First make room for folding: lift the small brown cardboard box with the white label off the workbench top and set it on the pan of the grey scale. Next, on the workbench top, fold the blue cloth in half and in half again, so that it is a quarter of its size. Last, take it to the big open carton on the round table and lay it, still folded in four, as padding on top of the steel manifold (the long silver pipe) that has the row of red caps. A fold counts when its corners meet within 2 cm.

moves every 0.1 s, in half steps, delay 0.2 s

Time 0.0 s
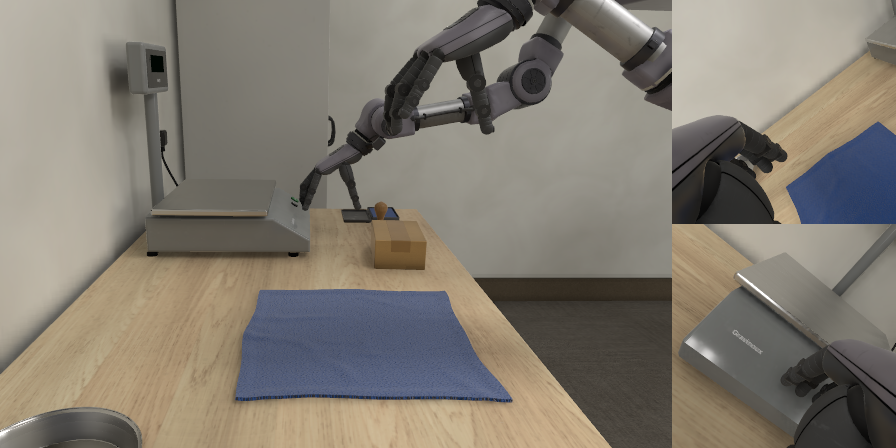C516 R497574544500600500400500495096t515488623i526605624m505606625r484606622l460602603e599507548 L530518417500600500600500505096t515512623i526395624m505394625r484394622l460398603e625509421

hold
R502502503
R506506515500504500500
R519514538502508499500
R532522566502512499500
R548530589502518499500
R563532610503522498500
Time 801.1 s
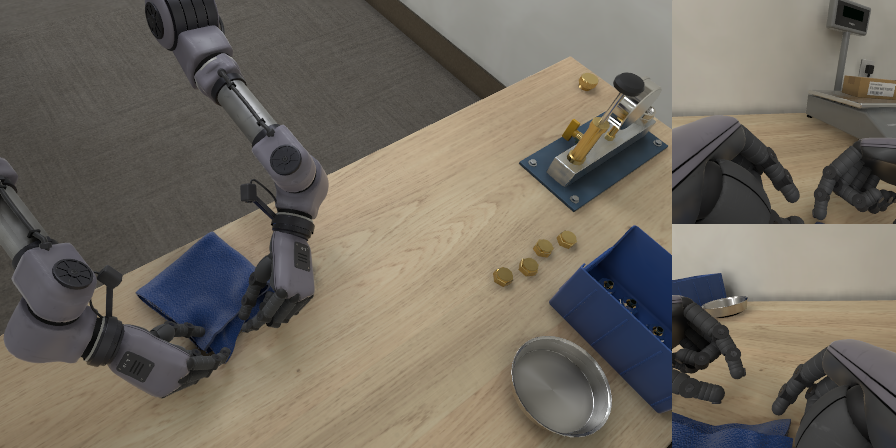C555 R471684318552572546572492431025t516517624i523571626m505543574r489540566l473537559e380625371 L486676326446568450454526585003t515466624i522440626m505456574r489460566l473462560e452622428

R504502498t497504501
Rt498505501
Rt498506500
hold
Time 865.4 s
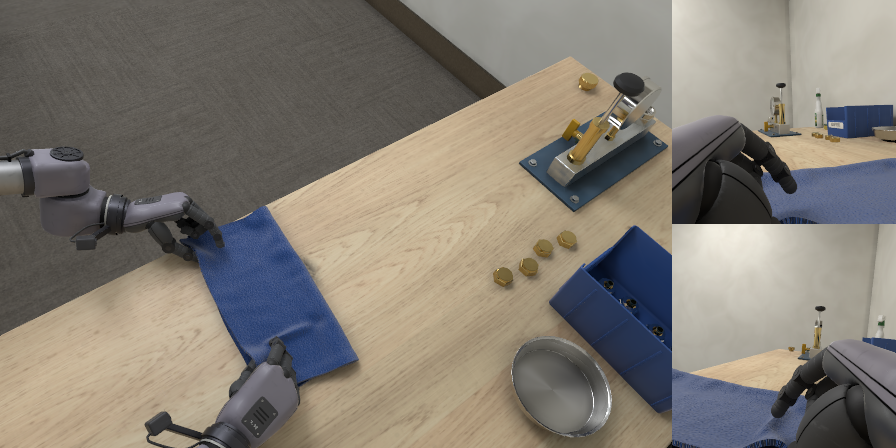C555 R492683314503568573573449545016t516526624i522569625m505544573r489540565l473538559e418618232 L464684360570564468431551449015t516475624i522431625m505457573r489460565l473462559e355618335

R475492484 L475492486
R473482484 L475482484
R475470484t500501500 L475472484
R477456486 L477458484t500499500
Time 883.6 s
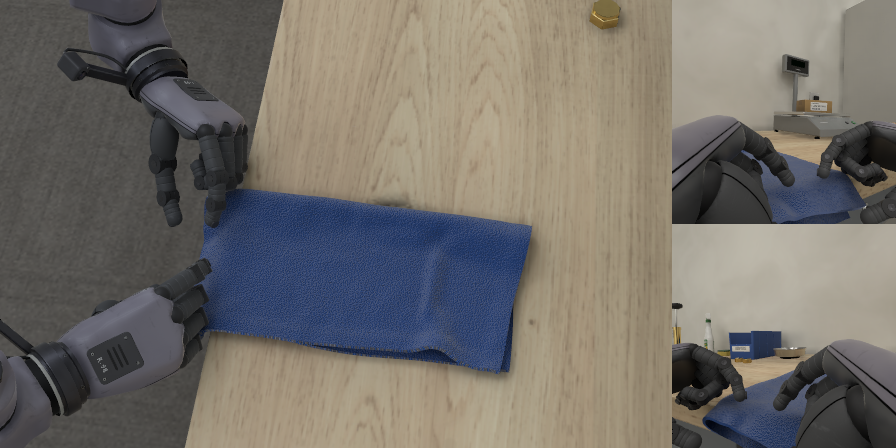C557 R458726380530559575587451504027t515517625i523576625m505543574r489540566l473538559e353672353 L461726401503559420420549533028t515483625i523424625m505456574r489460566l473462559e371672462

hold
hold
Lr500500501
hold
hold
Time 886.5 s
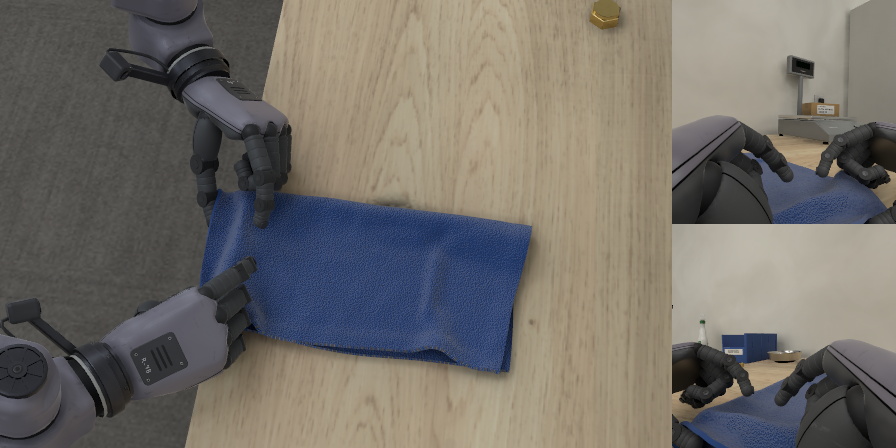C557 R468723379531560574587450504035t515512624i524580625m505543574r489540566l473538560e362671352 L472723399503559419420550533035t515488625i524419625m505456574r489460566l473462559e381671460

hold
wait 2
R493504502500500497500t500499500i500502500 L492500500501498499500t500501500i500499500
R486506504500502494500t500495500i500505500 L483502501503496494500t500504500i500496500
R476508505497504492500t501492500i501508500 L473504503501496490500t500508500i501492500
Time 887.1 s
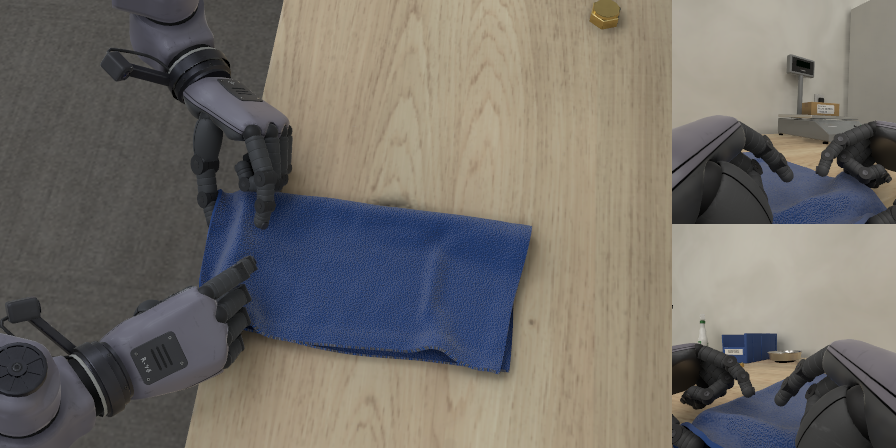C557 R468723379531560574587450504035t515512624i524580625m505543574r489540566l473537559e362671352 L472723399503559419420550533035t515488625i524419625m505456574r489460566l473462559e382671460

R473508506495506487500t500489500i501510500 L469504504499494486500t500510500i501490500
R472508507494508483500t500489500i501511500 L469506504501492482500t500511500i501489500
R472512507494508483500 L468508503501492482500t500508500
R475516507494508483500 L470514503499492483500
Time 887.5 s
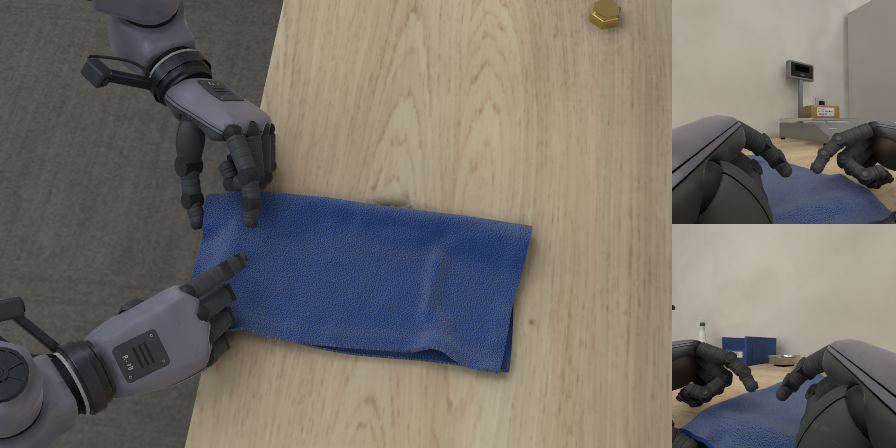C557 R464724380536559572584445503047t515504625i524589625m505543574r489540566l473537559e357672353 L468723399509559420422554531046t515495625i524412625m505456574r489460566l473462559e376672460

R482518505495506485500 L479516502499494483500
R493518505497506489500 L492518500501494487500
R504518501498504493500 L503516497500496492500
R510514501 L507514498
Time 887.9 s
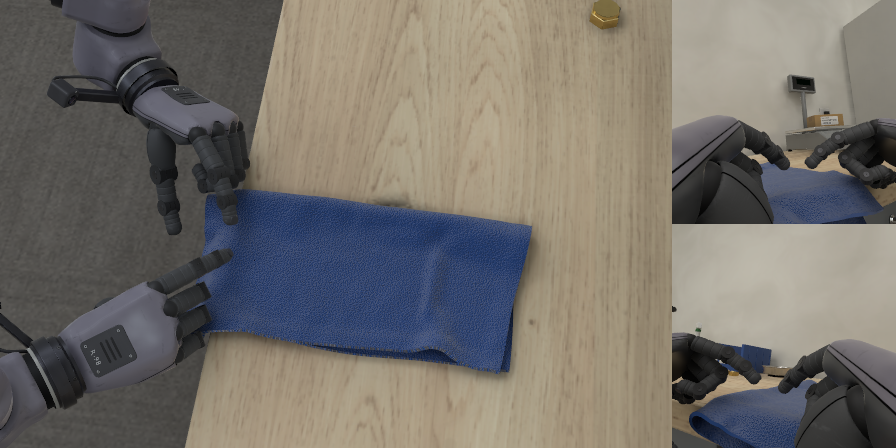C557 R460727381547558567577436501058t515497625i525596625m505543574r489540566l473537559e352672353 L462726400521558421428564527057t515503625i525405626m505456574r489460566l473462559e370672462

R510510498 L510510501
R506506500
R500504500500500500500
hold
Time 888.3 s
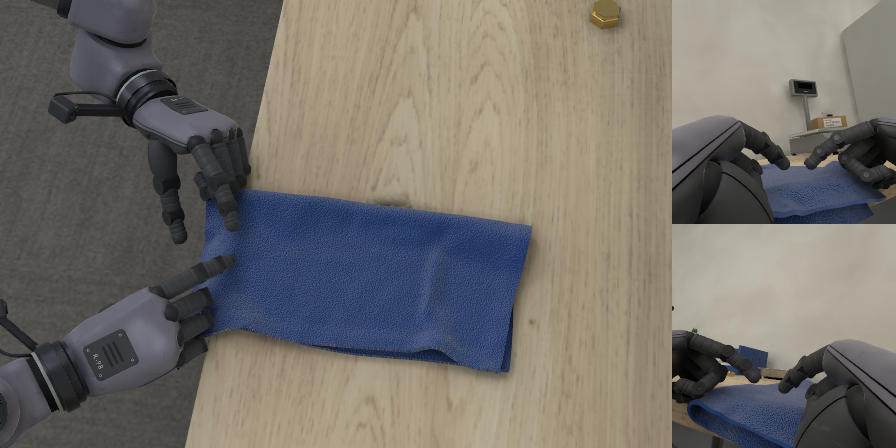C557 R461730381550556566575434500058t515497625i525596625m505543574r489540566l473537559e356672352 L463729399525557421430567526057t515503625i525405625m505456574r489460566l473462559e373672462

Rl500501501 L501500499r500500501
hold
Rr500499499
hold
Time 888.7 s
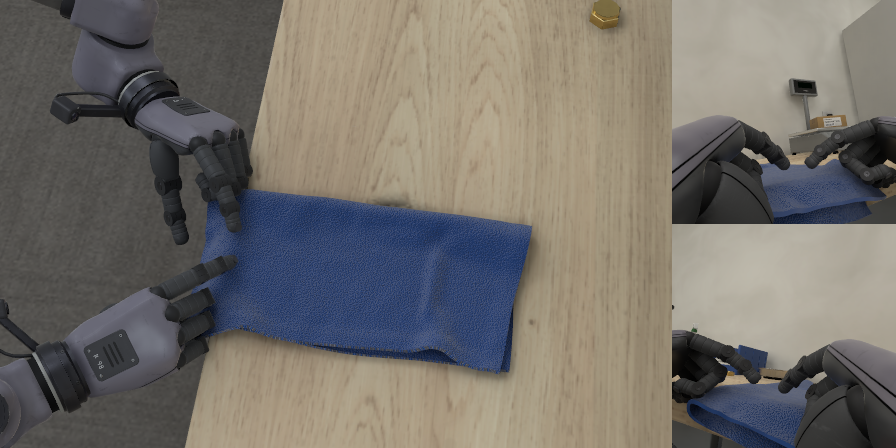C557 R461730381550557565575433501058t515497625i525596625m505543574r489540566l473537560e356672352 L464729400525557421430566526057t515503625i525405625m505456574r489460566l473462559e373672462

hold
L501498499
hold
L501500499
Rr500500501
hold
Rr500501501
hold
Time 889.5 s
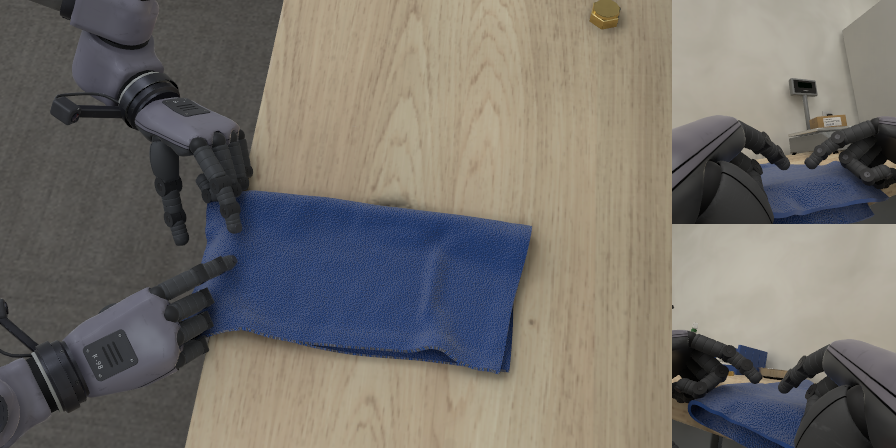C557 R461730381550557565575433500058t515497625i525596625m505543574r489540566l473538560e355672352 L464729399525557421430566526057t515503625i525405625m505456574r489460567l473462559e373672462

R501500501499502499500l500500499 L500498500501496499500
R496494504494512495500 L497494503503490494500
R492490509490522491500l500499500 L494492503505482488500
R492490512485528489500 L496492504506478487500
R505494513485526489500 L504492501506478487500
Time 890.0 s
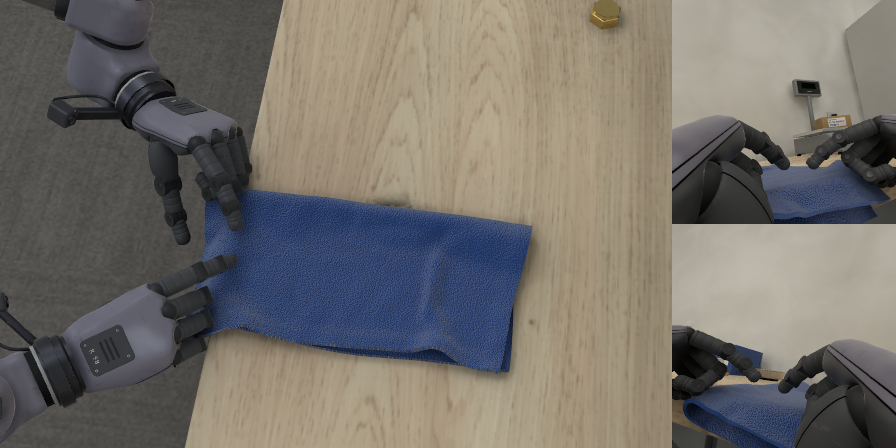C557 R461729381555557561573431498058t515497625i525596625m505543574r489540567l473538559e354672353 L464728400530557423431568523057t515503625i525405625m505456574r489460567l473462559e372672462

R520496510490518493500 L517492499505486491500
R531498507 L525496496
R534498501499502499500 L528498496501498499500
R532498497 L528498496
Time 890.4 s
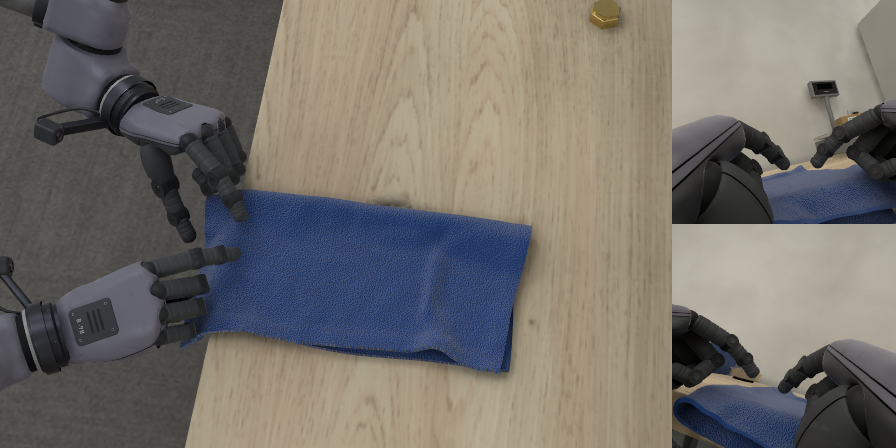C557 R463728383567558546568427493058t515497625i525596625m505543574r489540567l473537560e349672359 L466727400543557430433572518057t515503625i525405625m505456574r489460567l473462559e367672460

R528498496 L525498496
R521498498 L518496498
R513498498l500501500 L511498499
Rr500499500
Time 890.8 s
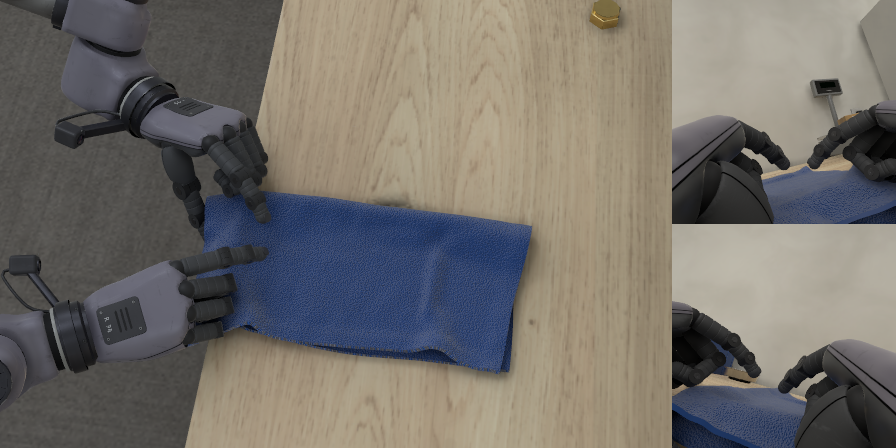C557 R469728382567558546568427493058t515497625i525596625m505543574r489540566l473537560e355672358 L471726399543557430433572518057t515503625i525405625m505456574r489460567l473462559e372672459

R500502500
R500502500
hold
hold
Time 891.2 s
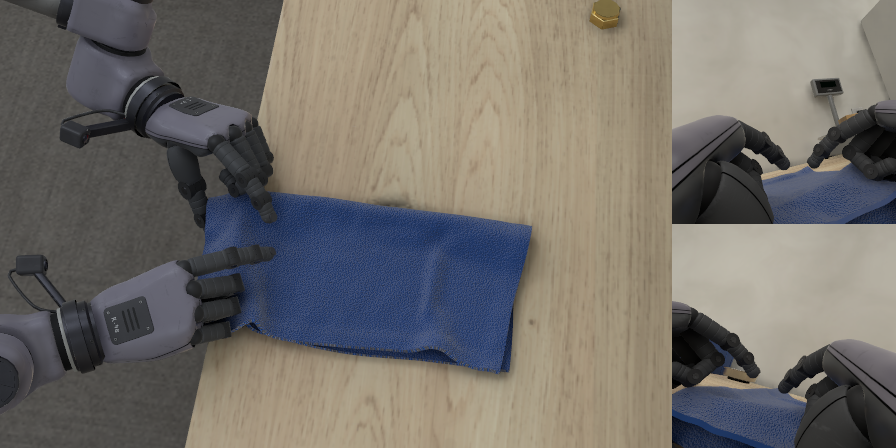C557 R470728382567558546568427494058t515497625i525596625m505543574r489540566l473538560e356672358 L472726399543557430433572518057t515503625i525405625m505456574r489460567l473462559e373672459

hold
hold
L497500500
hold
Rl500499500
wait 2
R492502500500502500500 L493500502499500499500
R483502501500502497500 L485502502496500496500
